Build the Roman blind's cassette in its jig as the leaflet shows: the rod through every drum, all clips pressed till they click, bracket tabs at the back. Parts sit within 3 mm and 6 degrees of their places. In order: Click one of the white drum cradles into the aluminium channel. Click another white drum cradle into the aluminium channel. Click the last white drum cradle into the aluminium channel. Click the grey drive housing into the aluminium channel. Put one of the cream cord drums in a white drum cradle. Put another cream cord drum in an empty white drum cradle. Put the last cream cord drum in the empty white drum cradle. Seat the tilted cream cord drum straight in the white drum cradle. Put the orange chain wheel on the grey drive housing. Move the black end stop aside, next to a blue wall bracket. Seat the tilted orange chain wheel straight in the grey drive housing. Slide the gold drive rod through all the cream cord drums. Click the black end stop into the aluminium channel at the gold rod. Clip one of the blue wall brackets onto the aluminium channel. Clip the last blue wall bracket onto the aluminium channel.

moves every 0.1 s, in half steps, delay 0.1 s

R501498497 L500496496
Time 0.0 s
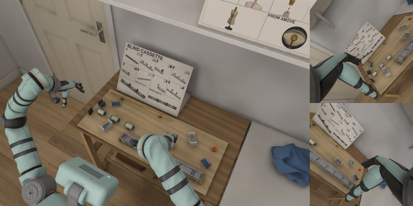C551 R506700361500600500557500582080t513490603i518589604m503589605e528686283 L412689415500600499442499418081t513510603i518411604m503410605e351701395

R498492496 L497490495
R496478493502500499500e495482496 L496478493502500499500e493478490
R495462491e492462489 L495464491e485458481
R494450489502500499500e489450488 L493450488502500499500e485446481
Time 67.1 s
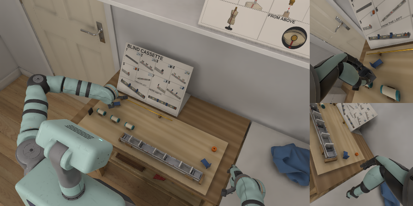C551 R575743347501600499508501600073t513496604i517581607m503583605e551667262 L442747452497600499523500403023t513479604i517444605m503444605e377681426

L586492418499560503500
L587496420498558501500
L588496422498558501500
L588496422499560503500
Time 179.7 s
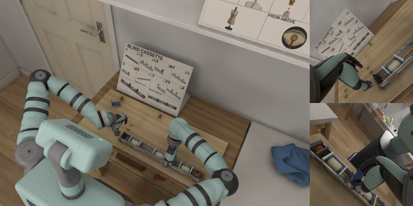C551 R517757378510598518451520415040t512513604i518565605m504566605e556699329 L456747417501600498449499414029t512490604i512432605m505464562e380674425

hold
R499498498
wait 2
R498508501501500502500
R497520502
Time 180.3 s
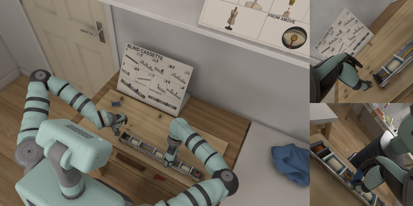C551 R517757378510598518451520415040t512513604i518565605m504566605e556699329 L456746417501600498449499414029t512490604i512432605m505464562e380674425

R497522499501500502500
R499516498
R502510503
R505502509498500501500
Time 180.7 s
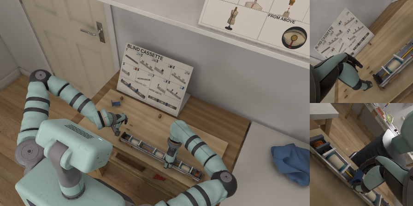C551 R517763379508598518451520415040t512513604i518565605m504566605e555704329 L456747417501600498449499414029t512490604i512432605m505464562e380674425

R504500507491500505500
R503500505483500510500
R503502505478500513500
R503500505479500512500
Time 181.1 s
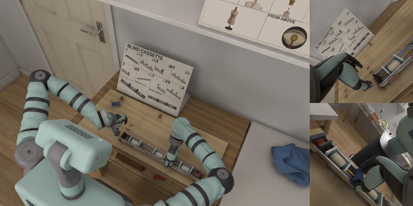C551 R518763380501600506450506414040t512513604i518566605m504566605e553704334 L456746417501600498449499414029t512490604i512432605m505464562e380674425

R501498502488500507500 L499498498
hold
hold
R498500497t502523495
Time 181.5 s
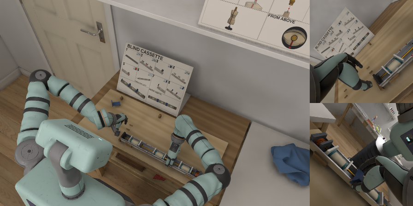C551 R518764380498600501450499414040t512513604i518566605m504566605e551704336 L456747417501600498449499414029t512490604i512432605m505464562e380674425

hold
R500502496
R501504497
R501504497
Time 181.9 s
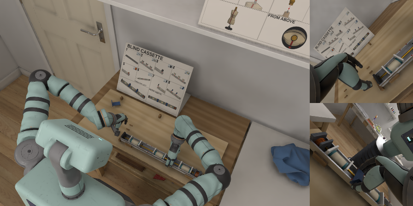C551 R518764380498600501450500414040t512513604i518565605m504566605e551704335 L456747417501600498449499414029t512490604i512432605m505464562e380674425

R501506497
hold
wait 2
Lt501503501i501496501m500500504
Lt501509501i502490501m499497518
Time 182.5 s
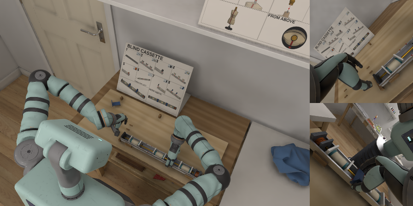C551 R518765380498600501450500414040t512513604i518565605m503566605e551705335 L456747417501600498449499414030t512490604i513431605m505464563e380674425

Lt500515500i504486501m498480536
Lt500517499i504484499m498454538
Lt500513498i503489498m499455525
Li502494498m500465508
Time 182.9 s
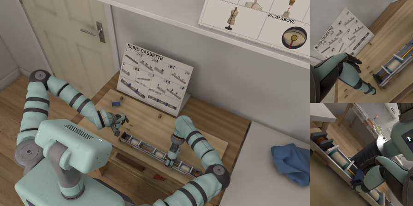C551 R518765380498600501450500414040t512513604i518565605m503566605e551705335 L456747417501600498449499414075t512508604i517414605m503427605e380674425

Lm500483500
hold
Rt502518497i499488498m500493499 L499498503503502501500t500498501i500502501m500503500
R499502498t501506500i500496500m500498500 L494500522503510501500t500492501i500507500m500510500
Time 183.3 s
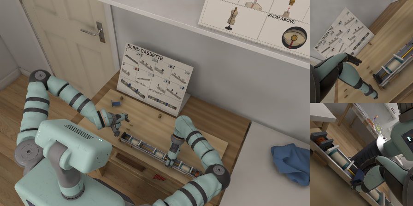C551 R518765380498600501450500414040t512513604i518565605m503566605e551705335 L456747417501600499449499414081t513510603i518413605m503411605e380674425

R499498498502500499500t500499500i500501500m500501500 L486502548500522500500t500489501i500509500m500511500
Rt500499500m500501500 L476508582500536500500t500497501i501500500m500499500
R499494498t500499500i500502500m500502500 L467514606500548500500t500491502i500502501m500499500
R497478499505500497500t500498500i500502500m500502500 L464514615500552500500t500501500i500503500m500503500
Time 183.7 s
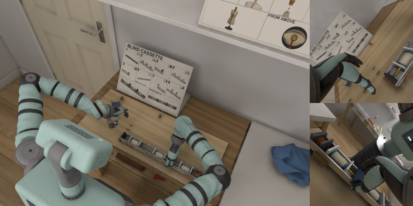C551 R518765380498600502450500414044t512510605i518567605m503567605e552704335 L452749430500600499432499427072t513503605i518419606m503419606e370677423

R497462499509500495500t500494500i500505500m500506500 L464512615500550500500t500500499i500502500m500504500
R498458497509500495500t501492500i500508500m500508500 L466512611502548499500t500502499i500500499m500504500
R500458496509500495500m500506500 L470510609503544498500t500499499i500501499e500538507
R500458496509500495500t501497500 L474512604503542498500t500497499
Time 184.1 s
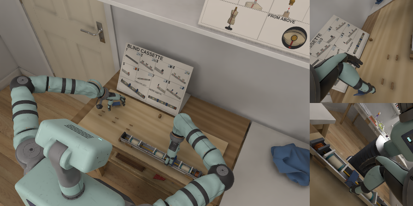C551 R518756380502600509450509414058t512503605i518575605m503575605e554699333 L444753459499600499408499461066t513501605i518422606m503423606e360682422

R498454497509500495500i500501500 L476516593502540499500t500499500i500499500
R501462497505506497500 L483516566502530499500t500493500i500505500m500503499
R504478495502518499500 L493516527502514499500t500499500i500501500m500500499
R509490492498532501500 L499510503i500501500
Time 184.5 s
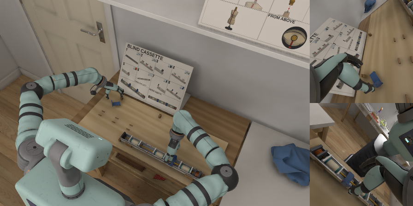C551 R518749380506599513445514418060t513503605i518576605m503575605e555694330 L440757474500600499402500482059t513496605i518426605m503425605e364693424

R513492490496548505500 L500502496i500498500m500499500
R513490490494558506500
R513490490496560505500 Li500499500
R513490490496558505500
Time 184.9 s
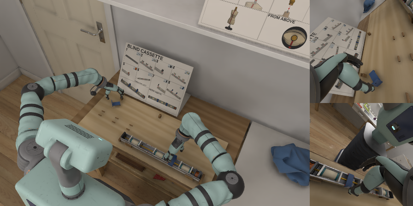C551 R521747378507600506416509447060t513503605i518576605m503575605e559693322 L440758474500600499402500482062t513498604i518424605m503423605e364693424

R511488491496558505500
R511488491497560507500e514488457
R513488490500560507500
R513488490500558507500
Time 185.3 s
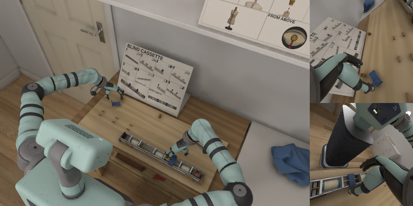C551 R523745377504600501401505490060t513503605i518576605m503575605e562691312 L440758474500600499402499482062t513498604i518424605m503424605e364694424

R513488490500558507500
R512496493499550505500
R510512494499534503500
R506516494499520503500
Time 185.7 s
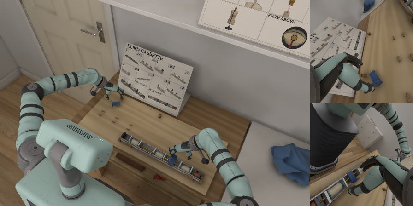C551 R526745375501600499404501526060t513503605i518576605m503575605e564690302 L440758474500600500402500482062t513498604i518424605m503424605e364693424

hold
hold
hold
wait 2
L500496496
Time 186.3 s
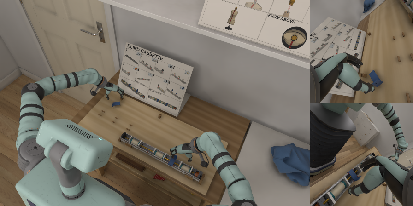C551 R526747375500600499404500529060t513503605i518576605m503575605e564690301 L440758474500600500402499482062t513498604i518424605m503424605e364693424

hold
L501496497
hold
hold
L498510497500502500500
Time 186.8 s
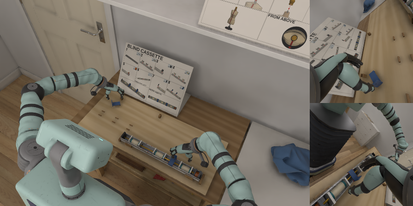C551 R526747375500600499404500529060t513503605i518576605m503575605e564690301 L440757474500600500402499482062t513498604i518424605m503424605e364693424

L500524496
L501530497
L499532498
L499530498
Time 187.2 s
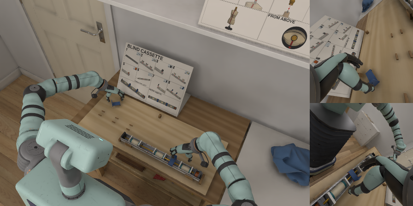C551 R526747375500600499404500529060t513503605i518576605m503575605e564690301 L440764473500600499402499483062t513498604i518424605m503424605e365697425

L499528498
L499522498
L499516498
hold
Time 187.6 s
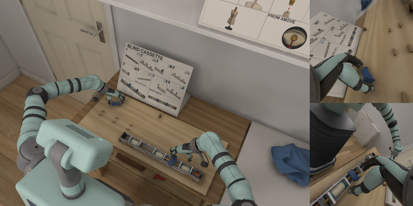C551 R526747375500600499404500529060t513503605i518576605m503575605e564690301 L440770473499600499402499482062t513498604i518424605m503424605e366700425

hold
hold
L500502496t500494500i500505500m500506500
L500508496t500489500i500511500m500511500
L498504497t500488500i500511500m500512500
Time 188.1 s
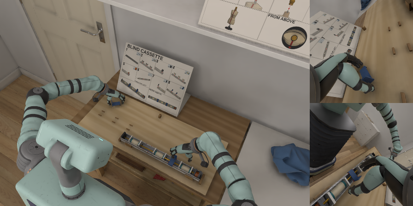C551 R526747375500600499404500529060t513503605i518576605m503575605e564690301 L440771473500600500402499482060t513497604i518424605m503425605e366701425

Lt500499500i500500499m500501500
Lt500494500i500503500m500501500
Lt501484498i500509499m500504499
L499486498t502475495i499516498m500509499
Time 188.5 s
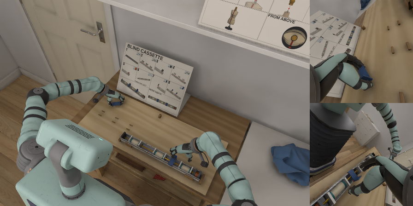C551 R526747375500600499404500529060t513503605i518576605m503575605e564690301 L440772473500600500402499482043t513487605i518433605m503432605e366702425

L499472498m500509498e503482501
L501456497t502476494i499517497m500511498
L500444496500502500500t501476494
R499498498 L502442492500504500500
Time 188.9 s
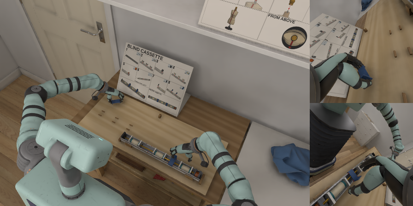C551 R526747375500600499404500529060t513503605i518576605m503575605e564690301 L440763473500600500401500483040t513486605i517434605m503434605e365696425

L508448486500510500500m501510498
L518462468501526502500
L529478450500540504500
L537488441500550504500
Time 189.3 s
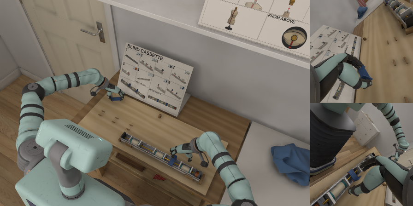C551 R526747375500600499404500529060t513503605i518576605m503575605e564690301 L445756467498600500400498501040t513487605i517434605m503434605e366694425

L538492435500556504500e541504510
L538494431501558506500
L539494428501558506500
L539492428500556504500
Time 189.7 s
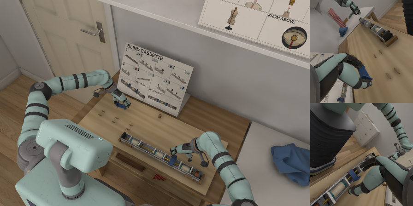C551 R526747375500600499404500529060t513503605i518576605m503575605e564690301 L453755452495600504411494544040t513487605i517434605m503434605e374694427

L539492428502556503500
L540494427503558505500
L540492427503558505500
L540492430504556502500e566498501
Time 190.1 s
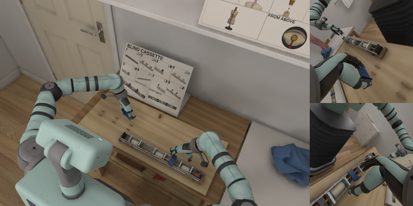C551 R526747375500600499404500529060t513503605i518576605m503575605e564690301 L463754436494599508439489578040t513487605i517434605m503434605e386696428

L540494430504556502500
L538496426504558502500
L537496425504558502500
L534494428505556501500
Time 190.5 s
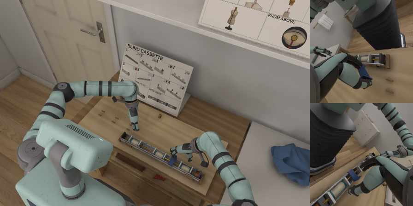C551 R526747375500600499404500529060t513503605i518576605m503575605e564690301 L471753422497599513473486595040t513487605i517434605m503434605e396695427

L532494432506556499500
L532496432504558500500
L532496432504556500500
L533496434506554499500e568496473
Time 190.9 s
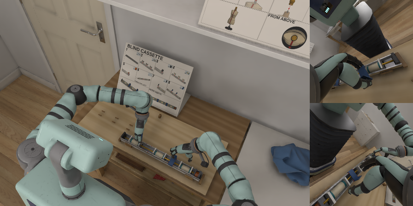C551 R526747375500600499404500529060t513503605i518576605m503575605e564690301 L480753406504598518522482596040t513487605i517434605m503434605e414696423

L531498439505550497500e564494471
L521508457502534499500e547506477
L509516476502518499500
L502516487502508499500
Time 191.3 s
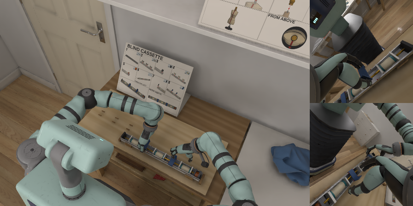C551 R527747375500600499404500529060t513503605i518576605m503575605e564690301 L486755396509598518546479586040t513487605i517434605m503434605e424695419

L498512497
L497506499
hold
hold
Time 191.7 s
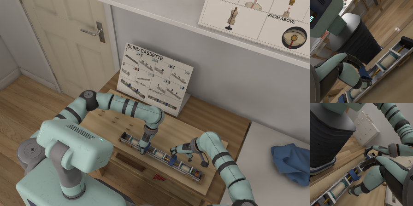C551 R526747375500600499404500529060t513503605i518576605m503575605e564691301 L486757395510598519548479585040t513487605i517434605m503434605e425698418

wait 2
L496498500
hold
Lt500475494i501516497
L497496499
